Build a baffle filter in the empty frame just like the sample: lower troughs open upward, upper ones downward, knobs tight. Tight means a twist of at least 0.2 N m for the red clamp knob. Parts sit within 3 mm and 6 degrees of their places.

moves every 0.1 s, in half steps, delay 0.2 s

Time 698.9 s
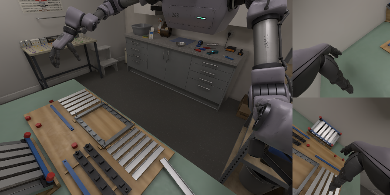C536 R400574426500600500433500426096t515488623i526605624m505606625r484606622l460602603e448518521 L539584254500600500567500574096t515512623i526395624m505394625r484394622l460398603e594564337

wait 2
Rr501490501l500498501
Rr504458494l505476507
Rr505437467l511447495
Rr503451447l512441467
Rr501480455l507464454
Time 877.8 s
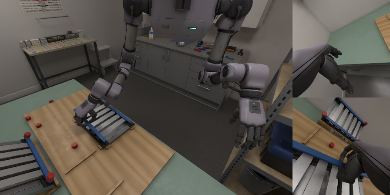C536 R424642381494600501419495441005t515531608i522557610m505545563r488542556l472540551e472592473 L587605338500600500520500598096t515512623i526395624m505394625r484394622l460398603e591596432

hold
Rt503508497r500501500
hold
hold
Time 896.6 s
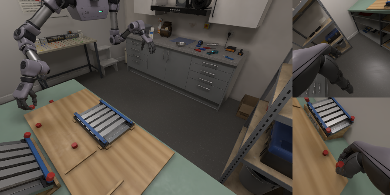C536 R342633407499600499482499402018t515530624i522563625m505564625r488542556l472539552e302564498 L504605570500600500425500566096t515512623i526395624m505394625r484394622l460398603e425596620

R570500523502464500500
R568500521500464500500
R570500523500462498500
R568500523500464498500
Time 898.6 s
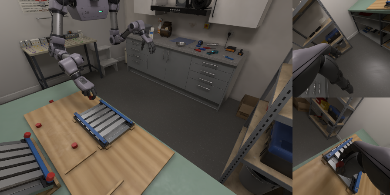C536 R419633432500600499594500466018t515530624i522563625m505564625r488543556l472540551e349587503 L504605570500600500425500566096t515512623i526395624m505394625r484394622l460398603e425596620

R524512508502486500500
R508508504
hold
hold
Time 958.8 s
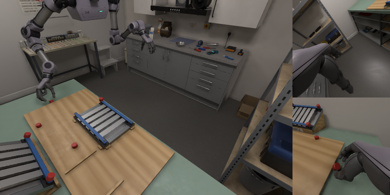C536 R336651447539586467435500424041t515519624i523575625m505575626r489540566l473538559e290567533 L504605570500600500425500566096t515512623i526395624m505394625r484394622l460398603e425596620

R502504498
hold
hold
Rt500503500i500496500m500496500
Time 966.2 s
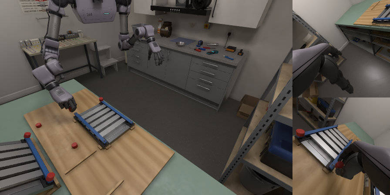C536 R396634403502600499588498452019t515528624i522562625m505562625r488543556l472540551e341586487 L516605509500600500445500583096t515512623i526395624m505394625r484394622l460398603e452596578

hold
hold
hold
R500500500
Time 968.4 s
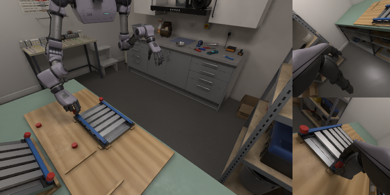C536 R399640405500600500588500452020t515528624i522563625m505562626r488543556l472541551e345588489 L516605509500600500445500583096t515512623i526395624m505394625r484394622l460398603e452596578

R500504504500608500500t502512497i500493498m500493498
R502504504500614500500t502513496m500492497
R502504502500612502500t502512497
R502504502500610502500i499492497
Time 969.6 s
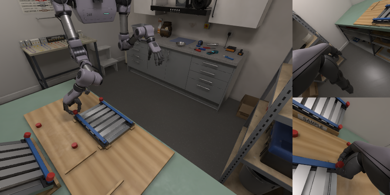C536 R398641404501600499406500465018t515529624i522563625m505562626r488543556l472541551e388586488 L515605509500600500445500583096t515512623i526395624m505394625r484394622l460398603e452596578

R502500502502550500500
hold
R504502502502504500500
hold
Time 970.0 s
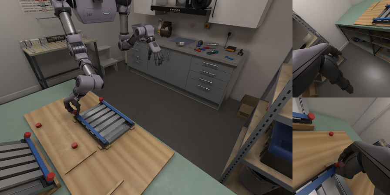C536 R398641404500600499403500525018t515529624i522563625m505562626r488543556l472541551e395575473 L516605509500600500445500583096t515512623i526395624m505394625r484394622l460398603e452596578

hold
R502500500500498500500t502509498i500494499m500494498
R504500500500494500500t501503499i500498499m500498499
R504500502500488500500t500499500i500501500m500501500
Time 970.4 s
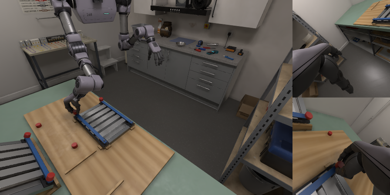C536 R398641404499600499403500525018t515529624i522563625m505562626r488543556l472541551e395575472 L516605509500600500445500583096t515512623i526395624m505394625r484394622l460398603e452596578

R502500500500478498500
R502500500500444498500
R502500500500408500500t500499500i500500499m500500499
R502502502500390502500t500497500i500502499m500502499
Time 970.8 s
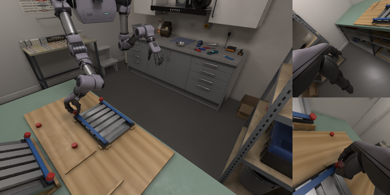C536 R399641405500600499401500516022t515528624i522565625m505564626r488543556l472541551e394577475 L516605509500600500445500583096t515512623i526395624m505394625r484394622l460398603e452596578

R502500502500388502500t500495500i500504500m500506499r500499503l500499502
R502500502498388500500t500496500i500505500m500507499r500499505l501498505
R500500502498388500500t500498500i500503500r500499505l501498506
R496500502498388500500i500501500m500501500r500499505l500498505
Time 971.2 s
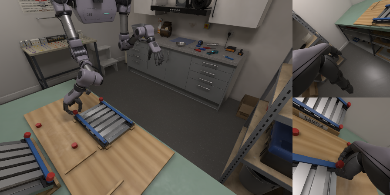C536 R399641405500600501416500445027t515525624i522568625m505568625r488542556l472540552e386589493 L516605509500600500445500583096t515512623i526395624m505394625r484394622l460398603e453596578

R496498500500386500500m500499500r500499505l500499503
R498498500500390500500r500499504
R498500500500390498500i500499500m500499500l500500501
R498500500500386498500
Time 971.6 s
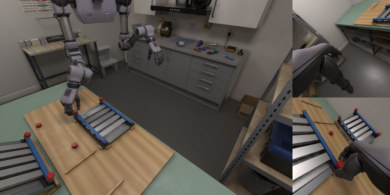C536 R399641405499600500495500400033t515523624i523571625m505571625r489541564l473538558e365594504 L516605509500600500445500583096t515512623i526395624m505394625r484394622l460398603e453596578

R496498498500388498500
R498498498500388498500
R498498498502386498500
R498498498504386498500
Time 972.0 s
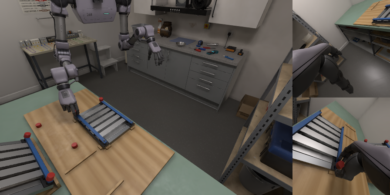C536 R399641405498600499563501423032t515523624i523570625m505570625r489540566l473538559e351592498 L516605509500600500445500583096t515512623i526395624m505394625r484394622l460398603e453596578

R498496496502386498500
R498498498502390498500
R498498498502388500500
R500498496502386500500
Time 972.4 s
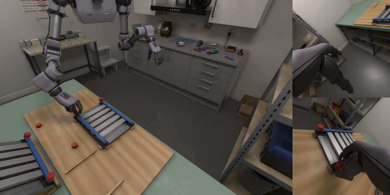C536 R398641405499600498600501496032t515523624i523570625m505570625r489540566l473538559e348584479 L516605509500600500445500583096t515512623i526395624m505394625r484394622l460398603e452596578

R502496498504392502500
R502496500504416502500
R502496502502438502500
R500498502502450502500
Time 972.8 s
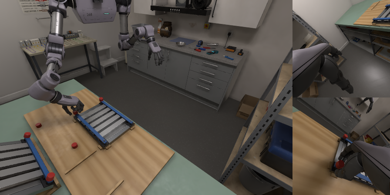C536 R398641405500600498571501570032t515523624i523570625m505570625r489540566l473538559e368573461 L516605509500600500445500583096t515512623i526395624m505394625r484394622l460398603e452596578

R500498500502454502500
R502496500500470502500
hold
hold
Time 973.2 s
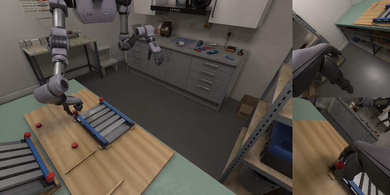C536 R399641404501600499534500594032t515523624i523570625m505570625r489540566l473538559e384558451 L516605509500600500445500583096t515512623i526395624m505394625r484394622l460398603e452596578

R500498500
hold
hold
hold
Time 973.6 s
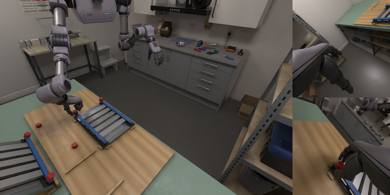C536 R398641405500600499532501595032t515523624i523570625m505570625r489540566l473538559e384558451 L516605509500600500445500583096t515512623i526395624m505394625r484394622l460398603e452596578

hold
R500500500500506500500t500502500i500498500m500498500
R500500500500516500500t500504500i500497500m500496500
R498502500500538500500i500496500
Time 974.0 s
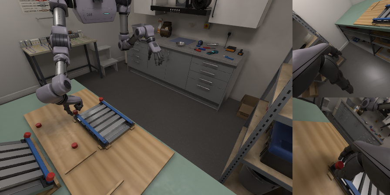C536 R398641405500600499533501594032t515523624i523570625m505570625r489540566l473538559e384558451 L516605509500600500445500583096t515512623i526395624m505394625r484394622l460398603e452596578

R498502500500560500500t500503500i500497500m500496500
R496502502500572500500t500503500i500497500m500496500
R498500502500586498500t500503500i500496500m500496500
R500500500500602496500t500501500m500501500
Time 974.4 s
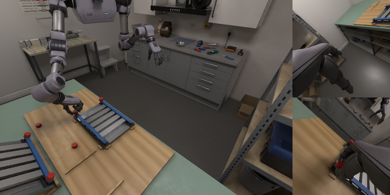C536 R398641405499600499562501579023t515527624i522565625m505565625r489540566l473538559e375568457 L516605509500600500445500583096t515512623i526395624m505394625r484394622l460398603e453596578

R500500502500612496500t501502500i500499500m500499500
R500500502498612498500t501507498i500498499m500496498r500500499l500500499
R502500500498612498500t501512497i500495499m500493498r500500497l500500497
R502500500498610496500t501513496i500495498
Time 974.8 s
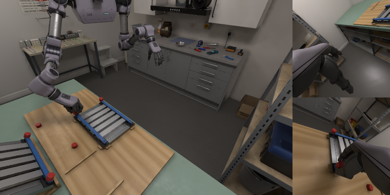C536 R398641405498600500599502514021t515528624i522564625m505565625r489540566l473538559e354581472 L516605509500600500445500583096t515512623i526395624m505394625r484394622l460398603e453596578

R502498498496614496500i500494498m500492497r500500497l500500498
R502498498496614498500t501512497r500500497l500500498
R502498498498614500500l500500498
R500498498498612500500r500500497l500500498
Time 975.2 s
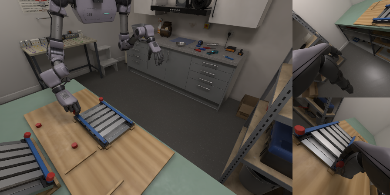C536 R399641406500600501570500428018t515531624i522563625m505565625r489540561l473538556e348591495 L516605509500600500445500583096t515512623i526395624m505394625r484394622l460398603e453596578

R500500498498612502500
R500500498498612502500m500491497r500501497l500501498
R500498498498612502500
R500500500498610504500
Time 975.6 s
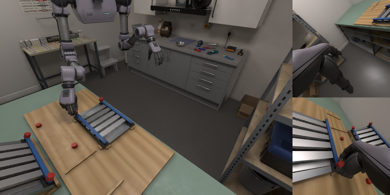C536 R399641405501600501504501400018t515531624i522563625m505565625r489540559l473538554e362594503 L516605509500600500445500583096t515512623i526395624m505394625r484394622l460398603e452596578

R498500500500610504500r500501499l500501499
R498500500500614502500
R498500500500614502500
R498500502502610502500r500501499l500501499
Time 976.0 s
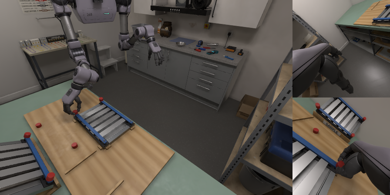C536 R399641404501600499421500438018t516531624i522563625m505565625r488542556l472539552e384590495 L516605509500600500445500583096t515512623i526395624m505394625r484394622l460398603e452596578

R498498502502610500500
R500498502502602500500
R500498504502568502500
R500498504502526502500
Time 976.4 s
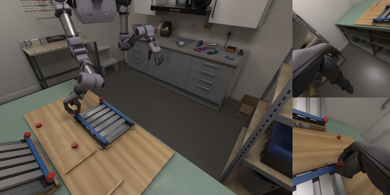C536 R399641404500600499401501514018t516531624i522563625m505565625r488543555l472540551e394577475 L516605509500600500445500583096t515512623i526395624m505394625r484394622l460398603e452596578

hold
hold
R500500502500500500500t498512497
hold
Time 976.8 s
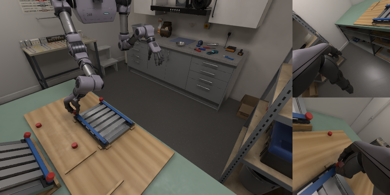C536 R398641404499600499403499526018t516530624i522563625m505564625r488543555l472540551e395574472 L516605509500600500445500583096t515512623i526395624m505394625r484394622l460398603e452596578

hold
hold
R502500504500496498500t499512496i500496499m500493497
R502500504502492498500t499505499i500498500m500497499
R502502506502486500500t500499500i500500499m500501500
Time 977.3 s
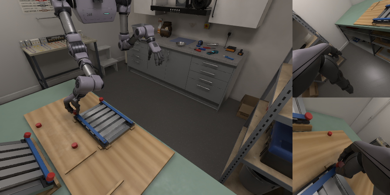C536 R398641404499600499403500526018t516530624i522563625m505564625r488543555l472540551e395574472 L516605509500600500445500583096t515512623i526395624m505394625r484394622l460398603e452596578

R502502504500476500500i500500499
R504502504500442500500t499499500i500501500m500501500
R504502502500406500500m500501500
R502500502500388500500t500498500i500501500m500502500
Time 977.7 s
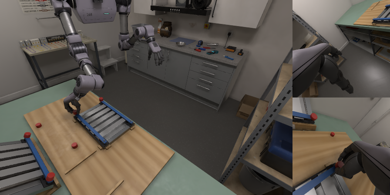C536 R399641404500600499401500512022t516528625i522565624m505565626r488543555l472540551e395576475 L516605509500600500445500583096t515512623i526395624m505394625r484394622l460398603e452596578

R502500502500384500500t500495500i500504500m500505500r500499502l500499501
R502498500498384500500i500504500r500499505l500499504
R500498500498384500500i500505500m500502500r500497506l501498505
R498498500498384500500i500501500r500498506l500498505
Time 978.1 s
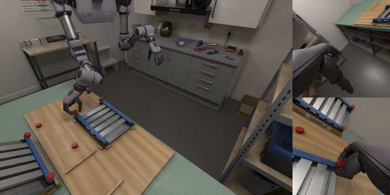C536 R399641405500600501429501430030t515524625i523570625m505570626r488542558l472539552e382591497 L516605509500600500445500583096t515512623i526395624m505394625r484394622l460398603e453596578

R498496500496386500500i500499500r500499505l500499504
R498496500496384498500r500500504l500500503
R498496500498386498500l500500502
R498494498498386498500
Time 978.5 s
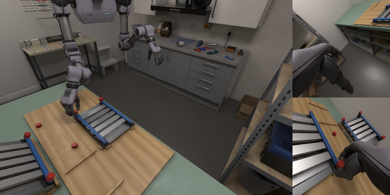C536 R399642406499600501495501400032t515523625i523571625m505570626r489540564l473538558e369594504 L516605509500600500445500583096t515512623i526395624m505394625r484394622l460398603e453596578

R498494498498388498500
R498494498498384498500
R498494498498386498500
R500494496500384498500
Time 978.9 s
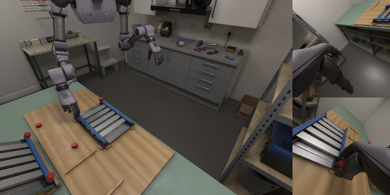C536 R398642406498600501577502437032t515523625i523570625m505570626r489540566l473538559e348590494 L516605509500600500445500583096t515512623i526395624m505394625r484394622l460398603e453596578

R500496496500384498500
R500494496500386498500
R500496496500388498500
R500498494500386498500
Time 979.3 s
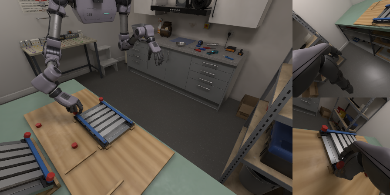C536 R398641406499600500599501516032t515523625i523570625m505570626r489540566l473538559e351582475 L516605509500600500445500583096t515512623i526395624m505394625r484394622l460398603e452596578

R502498496500390500500
R504496498500412500500
R502496500500436502500
R500498498498446502500
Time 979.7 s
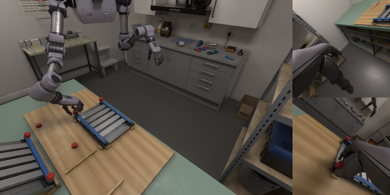C536 R398641405500600500565500576032t515523625i523570625m505570626r489540566l473538559e368573461 L516605509500600500445500583096t515512623i526395624m505394625r484394622l460398603e452596578

R502498496498452500500
R502498498500472500500
R500498498500488502500
Re504494500
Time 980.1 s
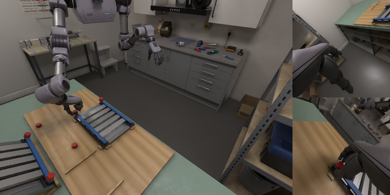C536 R398641405501600500533500594032t515523625i523570625m505570626r489540566l473538559e384557451 L516605509500600500445500583096t515512623i526395624m505394625r484394622l460398603e452596578

hold
hold
R500502498498506500500t500503500i500499500m500497500
R500502498498516500500t500506500i500496500m500494500
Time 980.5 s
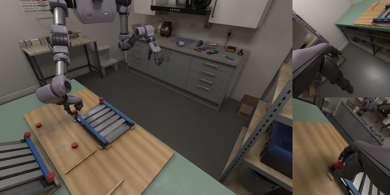C536 R398641405500600500532500595032t515523625i523570625m505570626r489540566l473538559e385557450 L516605509500600500445500583096t515512623i526395624m505394625r484394622l460398603e453596578

R498502502500540500500
R498500500500562500500t500505500i500496500m500494500
R498502502500576498500t499500500i500496500m500494500
R498502502498592498500i500496500m500499499
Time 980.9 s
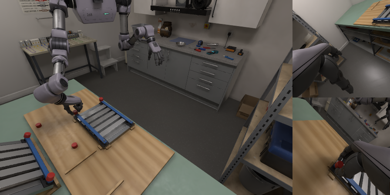C536 R398641405499600499551501586023t515528625i522566625m505564626r489540566l473538559e379564454 L516605509500600500445500583096t515512623i526395624m505394625r484394622l460398603e453596578

R498500502500604498500t501504499i500500499m500498499
R498500502500612496500t502511497i500499499m500495498r500500499l500500499
R500500500498614496500t502516496i500497499m500491497r500500497l500500497
R502500502498610496500i499494499m500490496
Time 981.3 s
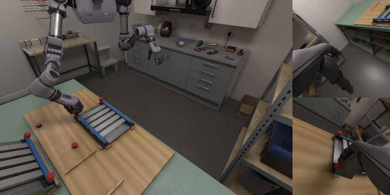C536 R398641405498600500598502522020t515529624i522564625m505564626r489540566l473538559e353581473 L516605509500600500445500583096t515512623i526395624m505394625r484394622l460398603e453596578

R502500502498612498500r500500497l500500498
R502500502498614498500r500500497l500500498
R502500500498612498500m500489496l500500498
R502500500498612500500r500500497l500500498
